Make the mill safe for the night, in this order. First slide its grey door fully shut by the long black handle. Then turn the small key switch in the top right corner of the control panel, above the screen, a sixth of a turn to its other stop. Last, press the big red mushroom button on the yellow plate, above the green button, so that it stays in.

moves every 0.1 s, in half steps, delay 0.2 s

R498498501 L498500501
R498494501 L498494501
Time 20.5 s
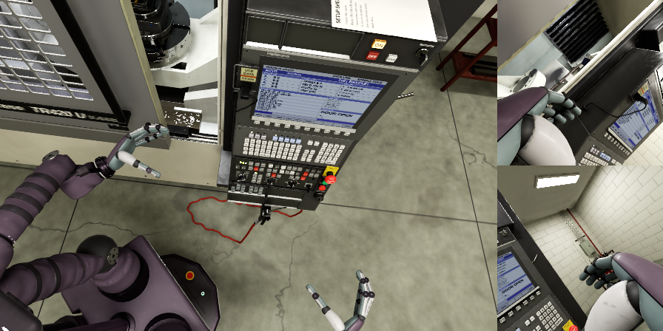C566 R579701262480512597592469523114t515476637i521609641m504609641r487610636l472611618e495658181 L458693347600498493494520402114t515524637i521391641m504391641r487390636l472389618e385662248

R498480501e500482500 L498480501e500482500
R500460500e500464500 L500460500e499464498
R500442500e497448499 L500442500e501450497
R500434500e496444498 L500436500e501446495
R498436501e496444498 L498438501e500446496
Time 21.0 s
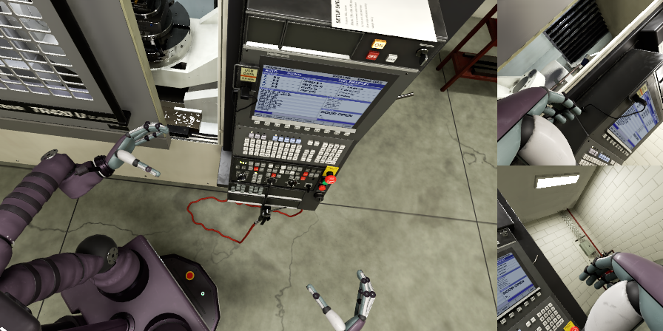C566 R579697262480512597592469523114t515476637i521609641m504609641r487610636l472611618e495653181 L458690347600498493494520402114t515524637i521391641m504391641r487390636l472389618e385658248

R498440501e497444499 L498442501e501444497
R498452501e504444502 L498452501e499442505
R498468501e507456503 L498468501e500452507
hold
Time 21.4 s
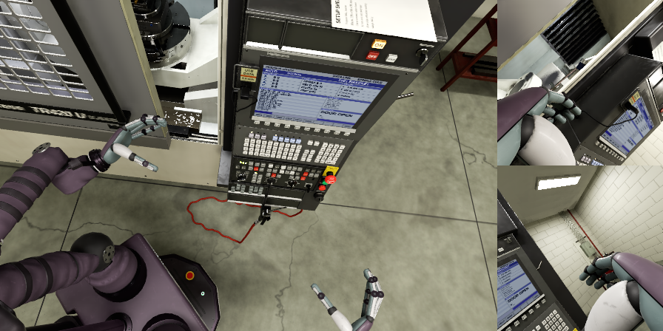C566 R579688262480512597592469523114t515476637i521609641m504609641r487610636l472611618e494645181 L458680347600498493494520402114t515524637i521391641m504391641r487390636l472389618e385649247

hold
hold
hold
hold
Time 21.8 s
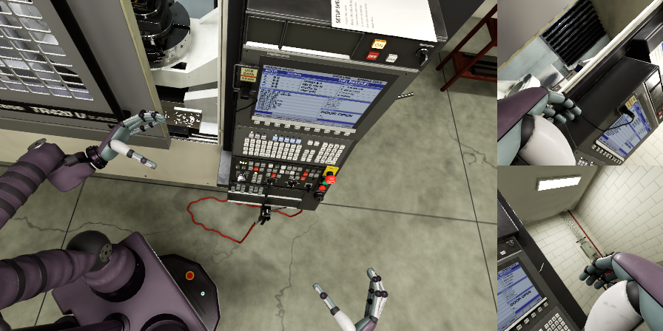C566 R579685262480512597592469523114t515476637i521609641m504609641r487610636l472611618e495641181 L458677347600498493494520402114t515524637i521391641m504391641r487390636l472389618e385646248

Rr500499500
Ri501500500m501500500r500482500l499493503
Ri502500500r501445486l499461507
Ri502500500m502500500r503427451l502426484
Ri502500500r503448441l507431449
Rr503479456l511466442
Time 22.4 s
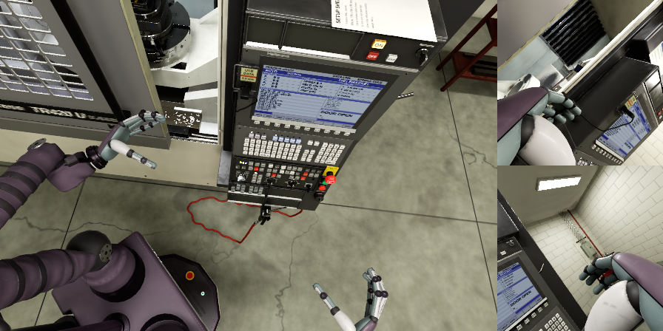C566 R579685262480512597592469523114t515476637i522609641m505609641r488569629l470584625e495641181 L458677347600498493494520402114t515524637i521391641m504391641r487390636l472389618e385646248

Rl504496465
Rr501499492l500500490
Rl500500495
Le523494500
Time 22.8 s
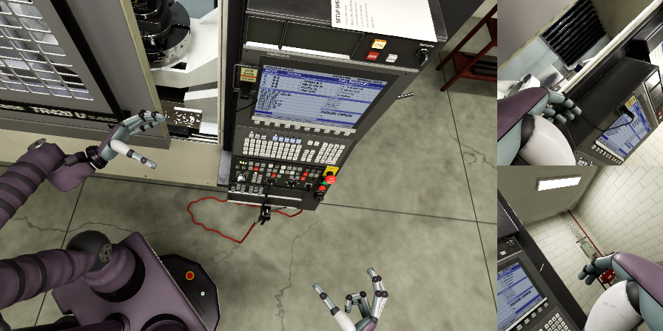C566 R579685262480512597592469523114t515475637i524609641m506609641r491532575l478532567e495641181 L458677347600498493494520402114t515524637i521391641m504391641r487390636l472389618e385646248

Le548486499
Le571480502
Le579480504
Le583482506
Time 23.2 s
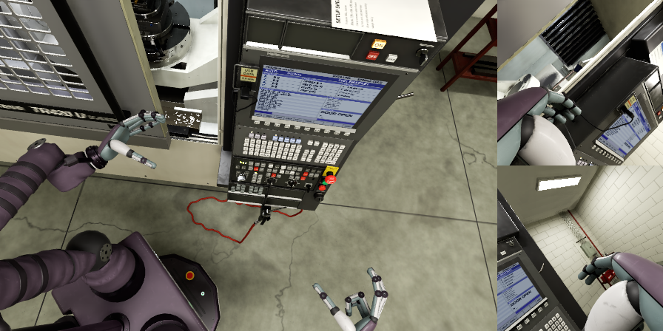C566 R579685262480512597592469523114t515475637i524609641m506609641r492532571l478531563e495641181 L458677347600498493494520402114t515524637i521391641m504391641r487390636l472389618e391644248

Le585484510
Le586486511
Le587488513
Le586492516
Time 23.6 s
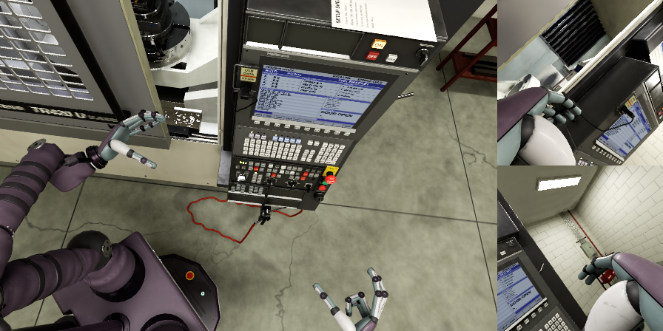C566 R579685262480512597592469523114t515475637i524609641m506609641r492532571l478531563e495641181 L458677347600498493494520402114t515524637i521391641m504391641r487390636l472389618e404641249

Le586496519
Le588498522
Le589500524
Le588504527
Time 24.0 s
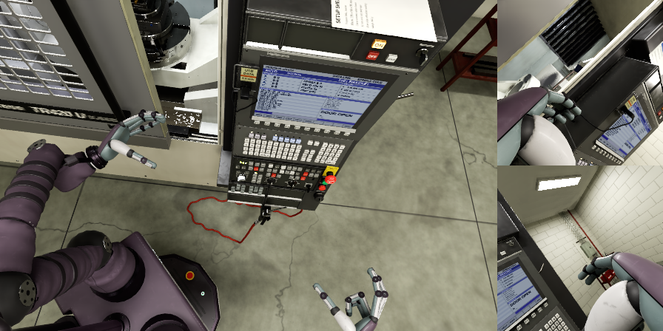C566 R579685262480512597592469523114t515475637i524609641m506609641r492532571l478531563e495642181 L458677347600498493494520402114t515524637i521391641m504391640r487390636l472389618e418640251

R499498503t500505502i500494500m500494500 L496500500t500495502i500506500m500506500r500506500l500504502e584506527
R505486520503500501500t500511502i500488500m500488500 L484498508498492501500t500489502i500512500m500512500r500512500l501510503e572510515
R512470544505498504500t500511502i500488500m500488500 L465496516495482503500t500489502i500512500m500512500r500512500e558514500
R520452572509498507500t500513501i500488500m500488500 L445494526491470505500t500487500i500512500m500512500r500512500l500513500e553518487
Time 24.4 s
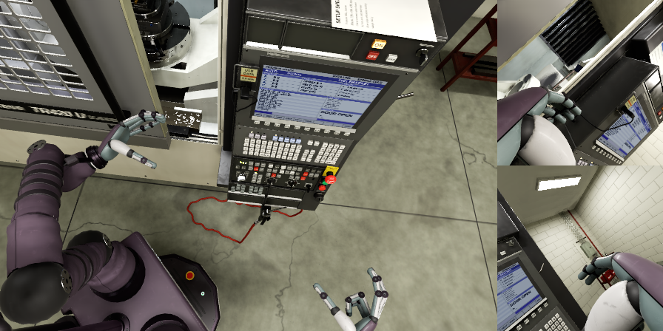C566 R579685263480511597592469523108t515480639i524603641m506603641r492532571l478531563e495642181 L457677347600498494494519402108t515519639i521397641m504397640r488396636l472394620e431641255

R525438592510498508500t500512500i500488500m500488500 L431492532489462504500t500488500i500512500m500512500r500512500l500510499e553524480
R529430606512498509500t500511500i500488500m500488500 L423490535487456505500t500493500i500505500m500506500r500506500l500506499e558528479
R529426611513498511500t500509500i500488500m500488500 L421490536487454505500t500492501i500504500m500503500r500506500l500505500e562530484
R530424613514498512500t500512500i500488500m500488500 L421490536486454508500t500497500i500504500m500504500r500504500l500504500e566532489
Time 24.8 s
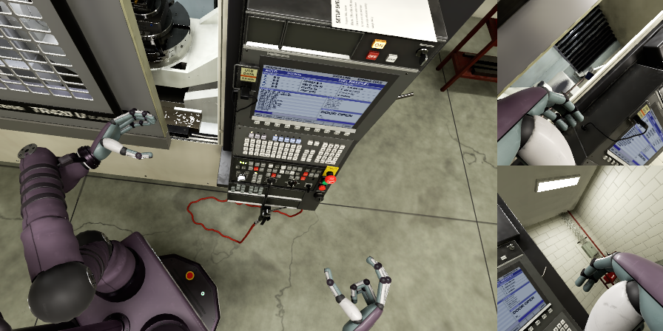C566 R583678273478507597593471523079t515495640i524589641m506589641r492532571l478531563e499642184 L450676352600501509509515402079t515505640i521411641m504411641r488410636l473408621e440645253

R530422613515500514500t500511500i500488500m500488500 L424492536486452508500t500490501i500506500m500503500e567534495
R529420611517500513500t500509500i500488500m500488500 L427494537486452508500t500500499i500503500m500503500e567534499
R527420612520500514500t500506500i500489500m500489500 L428494536487452505500t500493500i500505500m500503500e568534504
R526420610521498515500t500505500i500494500m500495500 L430496535487452505500t500504499i500500499m500501500e567536511
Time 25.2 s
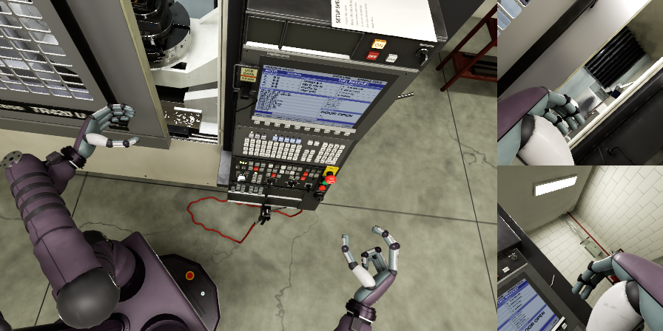C566 R588665291477498597594476522051t515508640i524573641m506574641r492532571l478531563e506642191 L438675359594507533533509406067t515497640i521416641m504414641r488414636l473412621e450649252

R525420611524498516500t500506500i500497500m500496500 L432496534485452507500i500499500e569538517
R524420609527498519500t500507500i500499500 L434498535486452508500e569540522
R524418609530498519500t500503499i499496499m500495499r500500499l500500499 L436500534486452508500
R523418608531496521500t500503500i500499500m500499500l500501500 L437502535488452507500e553536519
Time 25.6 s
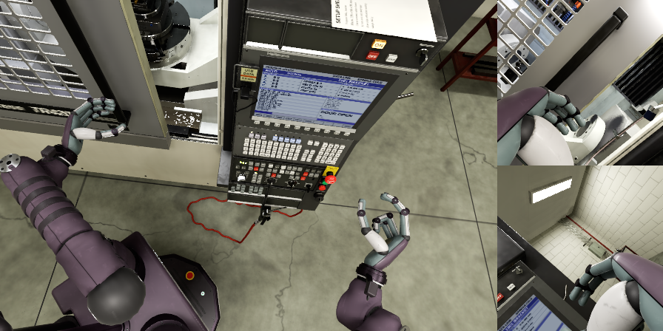C566 R593652308476485596596481521035t515515640i524565641m506566641r492532571l478531563e513644200 L426675366582513556556503417069t515500640i521416640m504415641r488415636l473412620e460655254

R520414607530496519500t500501500 L438504537487452505500e538530510
R516412605529496518500 L441506538487452505500e522520498
R514408601525498515500i500501500 L439510539487452505500e510510494
R511412592524498513500r500500501l500499500 L438518544488454507500e496494500
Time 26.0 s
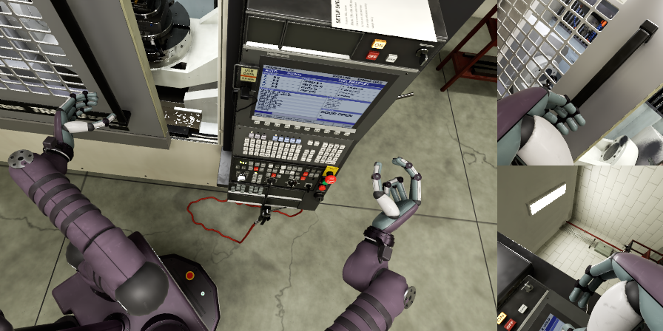C566 R597639325476467591597488521030t515519640i524564641m506564641r492532570l478532563e521648211 L416676373565521573575500434070t515501639i521416641m504415641r488415636l473412620e467660256

R509418581522498513500 L435528555488458507500e479476515
R505432567521498511500 L438546572491470505500e453448542
R501442553517498509500 L448562589495482503500e440432578
R499462533513500506500 L469572605e443436604
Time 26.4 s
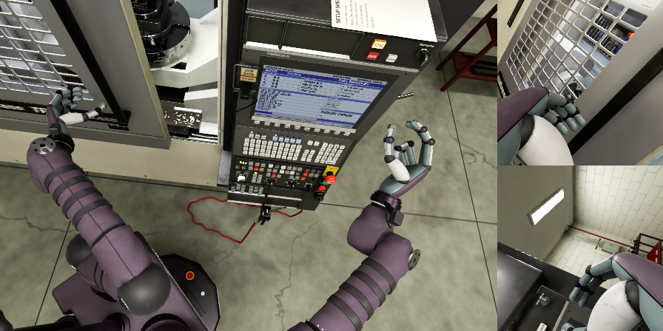C566 R599625339477454586597492522030t515519640i524564641m506564641r492532570l478531563e526653223 L405680381544528585589500454070t515501639i521416641m504415641r488415636l473412620e464657258

L490574611e447446613
R499492505 L507560613e453458605
L514542606e452466592
R496496498500500500500 L515524591e459476576
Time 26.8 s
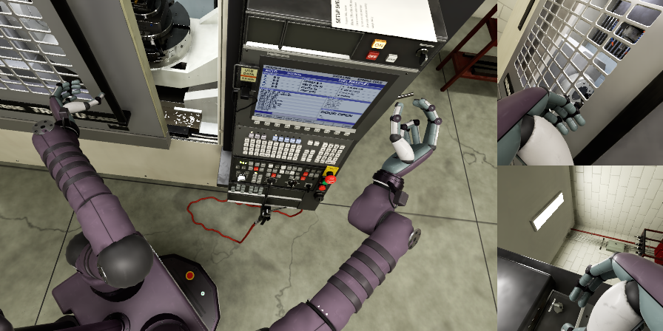C566 R599619345478448583597494522030t515519640i524564641m506564641r492532571l478531563e527655227 L401690397540530587591500458070t515501639i521416641m504415641r488415636l473412620e456647274

L512512574e463480559
R498498497 L508506549e473488537
L504500526
hold
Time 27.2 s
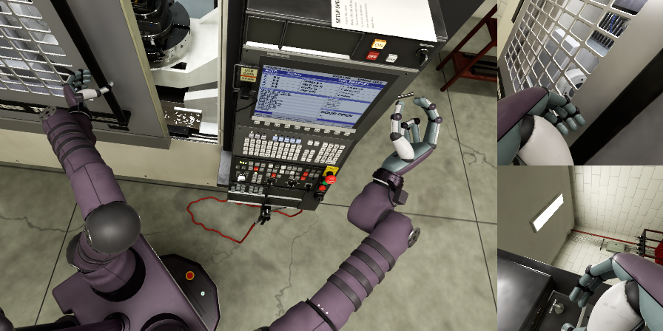C566 R599618345478448583597494522030t515519640i524564641m506564641r492532571l478531563e527655227 L403695412540530587591500459070t515501639i521416641m504415641r488415636l473412620e450643284

hold
hold
hold
hold
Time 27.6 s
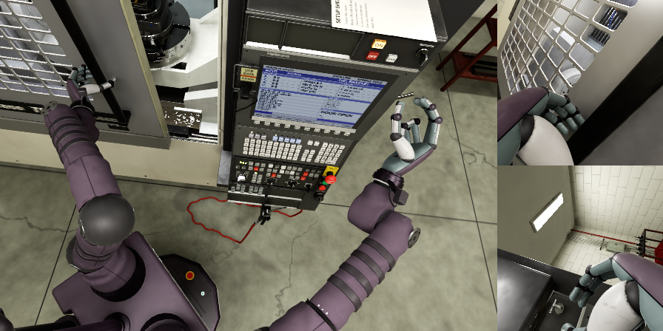C566 R599619345478448583597494522030t515519640i524564641m506564641r492532571l478531563e527655227 L404695414540530587591500459070t515501639i521416641m504415641r488415636l473412620e448643285

hold
R495496496 L498498497
hold
hold
L496498498
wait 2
Lt500496500i500505500m500505500r500505500l500505500
hold
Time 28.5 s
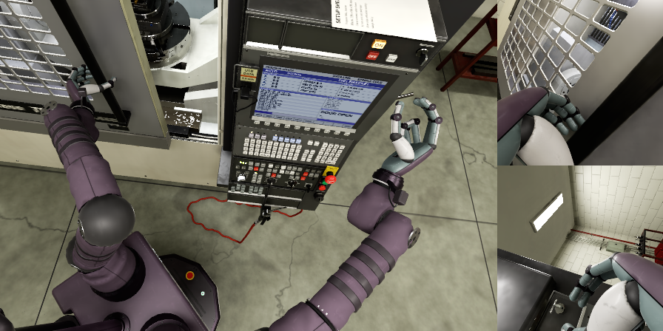C566 R599618345478448583597494522030t515519640i524564641m506564641r492532571l478531563e527655226 L403695414540530587591500458070t515501639i521416641m504415641r488415636l473412620e448643285

Lt500496500i500505500m500505500r500505500l500505500
Lt500497500i500505500m500505500r500505500l500505500
Lt500497500i500505500m500505500r500505500l500505500
Lt500497500i500505500m500505500r500505500l500505500
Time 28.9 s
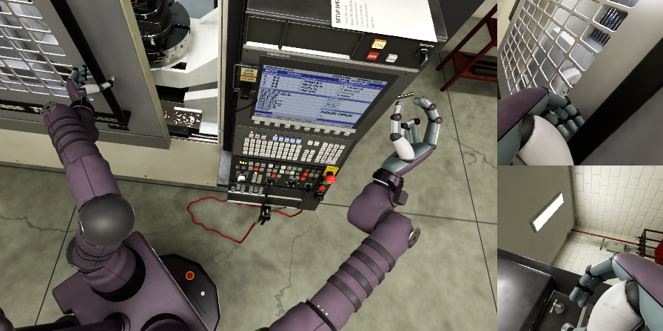C566 R599618345478448583597494522030t515519640i524564641m506564641r492532571l478531563e527655226 L403695414540530587591500459060t515496639i521422641m504421641r488421636l473418620e448643285

Lt500497500i500505500m500505500r500505500l500505500
Lt500497500i500505500m500505500r500505500l500505500
Lt500497500i500505500m500505500r500505500l500505500
Lt500496500i500505500m500505500r500505500l500505500
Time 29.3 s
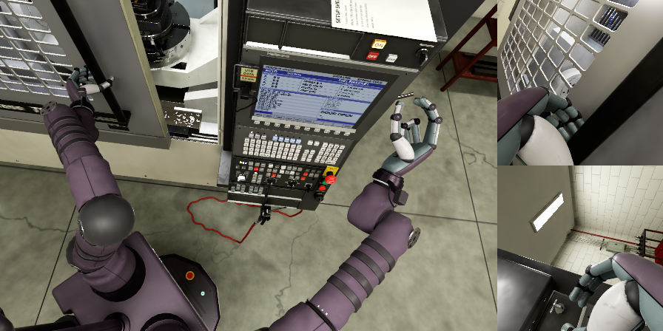C566 R599618345478448583597494522030t515519640i524564641m506564641r492532571l478531563e527655226 L403695414540530587591500459049t515492640i521429641m504428641r488428636l473425620e448643285

Lt500496500i500505500m500505500r500505500l500505500
Lt500496500i500505500m500505500r500505500l500505500
Lt500496500i500505500m500505500r500505500l500505500
Lt499495500i500505500m500505500r500505500l500505500
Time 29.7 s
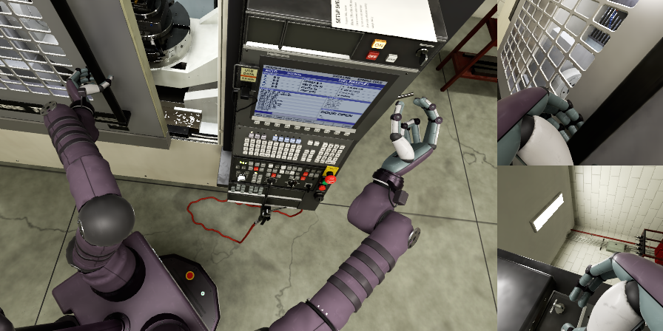C566 R599618345478448583597494522030t515519640i524564641m506564641r492532571l478531563e527655226 L403695414540530587591500459038t516487640i521435641m504435641r488434636l473431620e448643285

Lt499495500i500505500m500505500r500505500l500505500
Lt500495500i500505500m500505500r500505500l500505500
Lt500495500i500505500m500505500r500500499l500505500
Lt500495500i500505500m500505500r500499499l500505500
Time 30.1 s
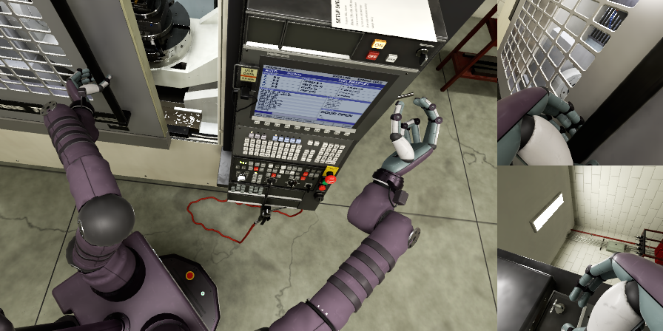C566 R599618345478448583597494522030t515519640i524564641m506564641r492532571l478531563e527655226 L403695414540530587591500459026t515482640i521441641m504441641r487439637l473438620e448643285

Lt500499500i500505500m500505500l500505500
Li500505500m500505500l500505500
L501498497t500501500i500506500m500505500l500505500
L508498498i500506500m500505500l500499500
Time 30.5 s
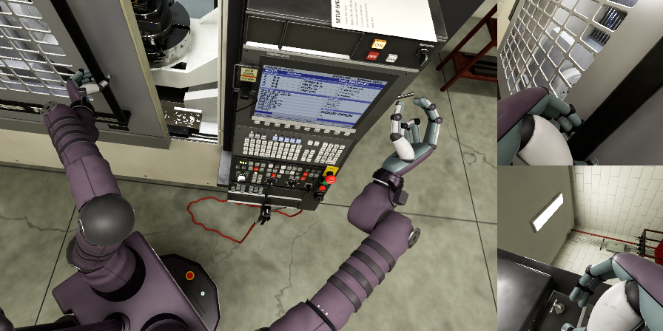C566 R599618345478448583597494522030t515519640i524564641m506564641r492532571l478531563e527655226 L403695414540530587591500458017t515480640i521448641m504448641r487437636l473444621e448643285

L519498496i500505500m500505500
L527498495t501491499i500503498m500501499l500501499
L536498495t501480496i499509495m500503498r500502499l500502499
L550498494t502471492i498515492m500506496r501504499
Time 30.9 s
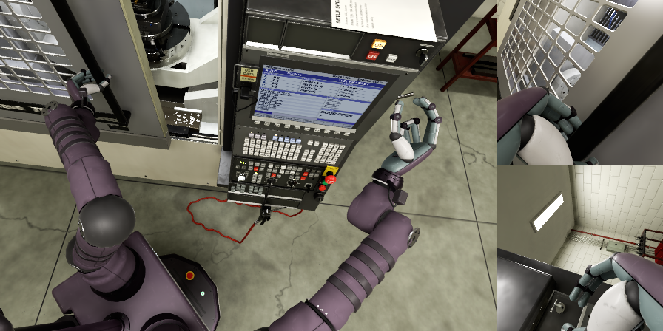C566 R599618345478448583597494522030t515519640i524564641m506564641r492532571l478531563e527655227 L404695414539530587591500459013t515478640i521450642m504452641r487436636l473441621e449643284

R502500496 L563498493t502475491i497518491r501505498
R506500494 L579498492t502475491i497520492m500509496r501505498l500503499
L593498491r500505498l500504499
L603500489i499522491l501504499
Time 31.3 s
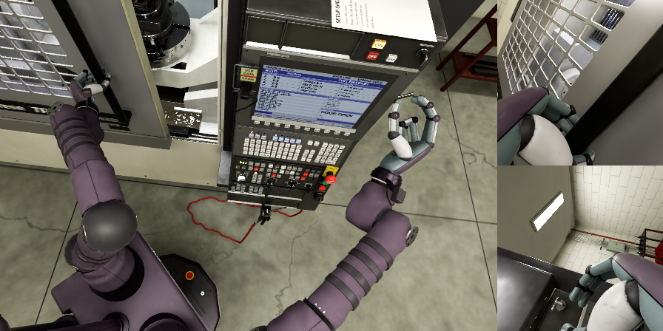C566 R598618345478448583597493522030t515519640i524564641m506564641r492532571l478531563e527655227 L409695413538531587591500460004t515467638i520447642m503451640r488434636l472436621e452645281

L610498490l501503499
R504500495 L613498491
L615498489
R499498498 L615498489l500501500
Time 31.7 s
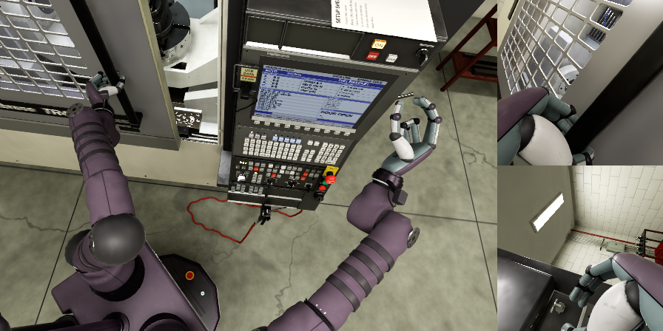C566 R599618344478448583597494521030t515519640i524564641m506564641r492532571l478531563e527655227 L423695412539531587591500459002t515467638i522448641m503452640r487434636l472435620e456647275

L619498489
L627498487
L633498485
L638498485
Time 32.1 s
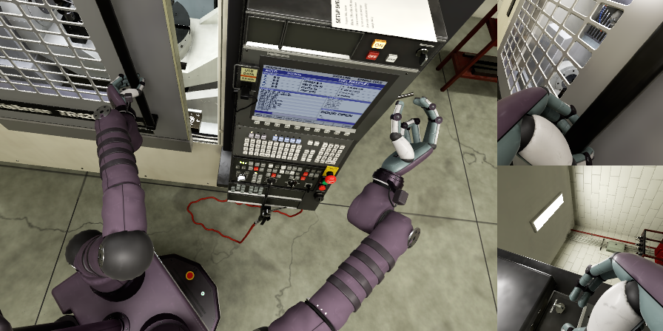C566 R599618345478448583597493522030t515519640i524564641m506564641r492532571l478531563e527655227 L438695411539530587591500459001t516466637i522448641m503452640r487435636l472434621e460650269

L636498486
R504500495 L629496486
L614496488
R501500497 L595498487e509508488
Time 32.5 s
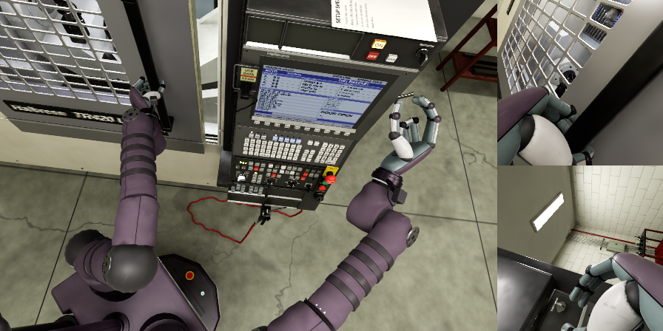C566 R599618345478448583597494522030t515519640i524564641m506564641r492532571l478531563e527655227 L454695410539530587591500459000t516466637i522448641m503452640r487435636l472434621e462653265

L575498490e505504492
R497498495 L558496491i497518492m501506497
L543496490
R497496495 L533498492
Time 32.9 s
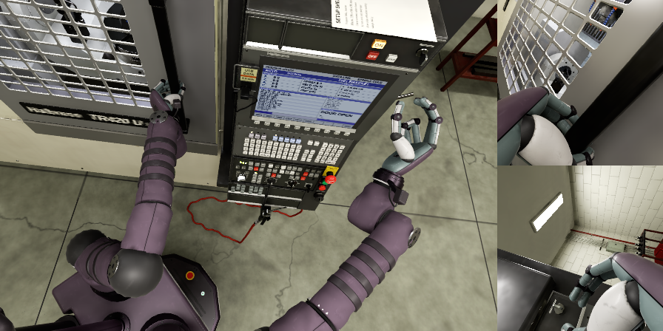C566 R599619345478448583597494522030t515519640i524564641m506564641r492532571l478531563e527655227 L467695409540530586591500458000t516467638i521451640m504454639r488437635l472435621e463654263

R496496498
R500498496 L523498491
L521498492
R504500495
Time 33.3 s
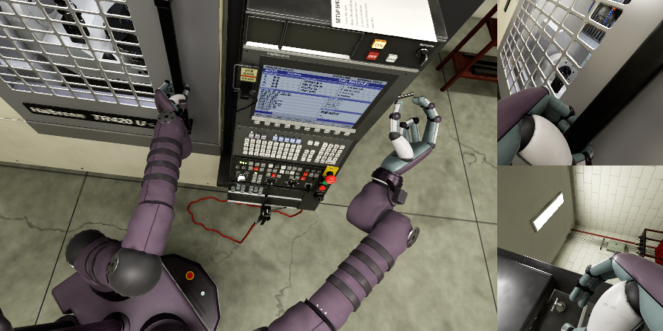C566 R598618345478448583597494522030t515519640i524564641m506564641r492532571l478531563e527655227 L468695409539530587591500459000t515466637i519450640m504454639r488437635l472434621e463654264

hold
hold
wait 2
Le494494501
Le484486508
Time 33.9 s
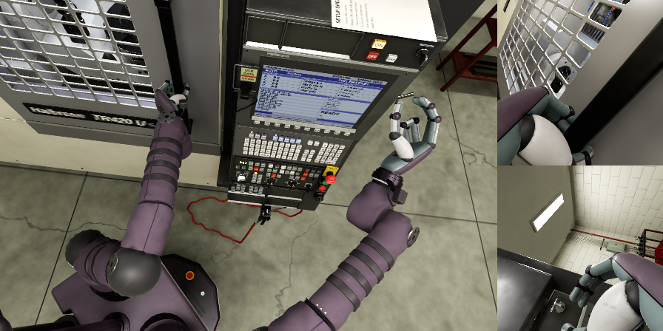C566 R599618345478448583597494522030t515519640i524564641m506564641r492532571l478531563e527655227 L468695409539531587591500459000t515465637i519449641m504454639r488437635l472434621e463654264

Le472478512
Le467474515
Le460472519
R501498495 Le455468522
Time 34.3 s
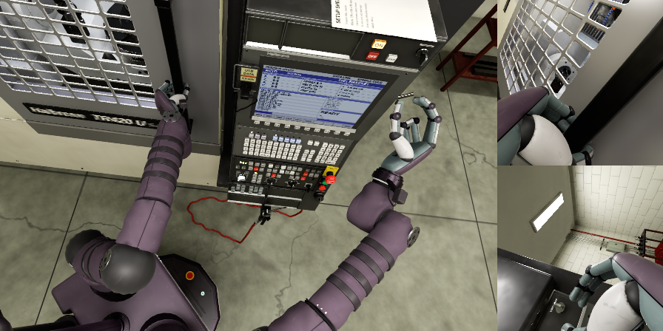C566 R599618345478448583597494522030t515519640i524564641m506564641r492532571l478531563e527655227 L468695409539531587591500459000t515465637i519449641m504454639r488437635l472434621e459650265

Le449466528
Le442466532
Le437466538
Le432466543
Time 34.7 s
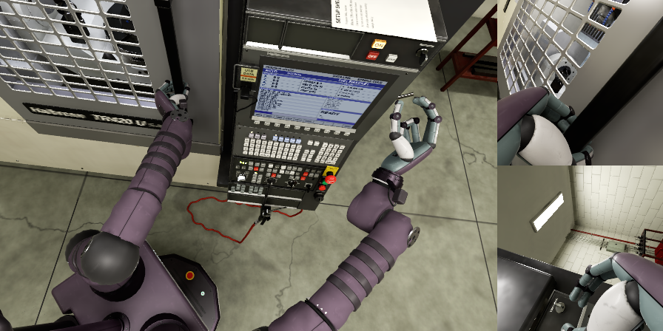C566 R599618345478448583597494522030t515519640i524564641m506564641r492532571l478531563e527655227 L468695409539531587591500459000t515465637i519449641m504454639r488437635l472434621e450645270

Lt502485495i500516494l501502500e430468547
L508498490t501494498i500506498m500502499r500501500l500501500e444476536
L498498489t500501500i499499500m500499500r500499500l500499500e462486518
L492498486t500503500i499497500m500497500r500497500l500497500
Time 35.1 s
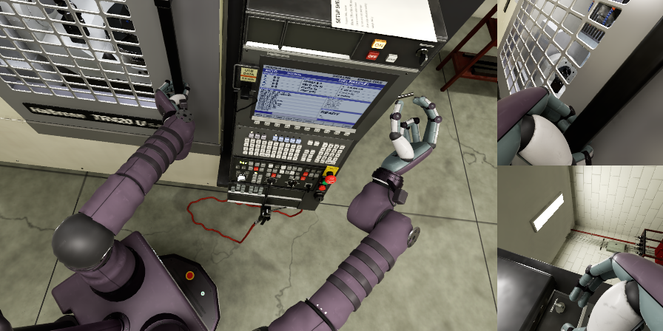C566 R599618345478448583597494522030t515519640i524564641m506564641r492532571l478531563e527655227 L468695409539531587591500459000t516465637i520449641m504454639r488437635l472433621e439639277

L485498483t500505500i499496500m500496500r500495500l500496500
R500486500500506500500 L483498475t499518501i500487499m500480500r500487500l501490500
R501474509500514500500 L483498464t500531501i500477498m500470500r501478500l501480500
R502458527500522500500 L481498449t500537501i501473499m501463498r501469499l501474500
